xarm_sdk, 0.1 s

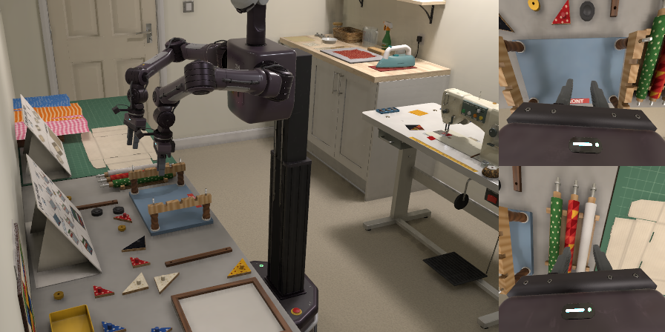R 485 -290 146, 19 6 -98, 25 -97 -1, 43. L 444 22 152, 11 -1 -99, -9 -100 0, 34. Base. Camera 869 1843 997, -36 -84 -41, -92 39 1
right.set_servo_cartesian([484.6, -290.0, 146.3, -179.5, -11.3, 14.3])
right.set_gripper_position(333)
left.set_servo_cartesian([444.4, 22.0, 152.3, 179.8, -6.4, -5.1])
left.set_gripper_position(260)
base.move(0.0, 0.0, 0.0)

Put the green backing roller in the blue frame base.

right.set_servo_cartesian([503.1, -260.5, 125.5, -179.9, -6.3, 8.5])
left.set_servo_cartesian([440.4, 70.4, 159.5, 180.0, -9.2, -9.2])
base.move(-0.1, -0.1, 0.0)
